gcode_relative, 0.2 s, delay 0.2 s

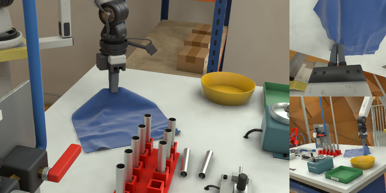R 429 212 970, 2 0 -100, 99 -13 2, 3. Camera 1230 -190 1374, -77 48 -43, 51 86 4

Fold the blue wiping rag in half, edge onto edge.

G91 G1 X33.7 Y-4.7 Z-3.8 A-0.3 B-2.0 C0.0 S5.7
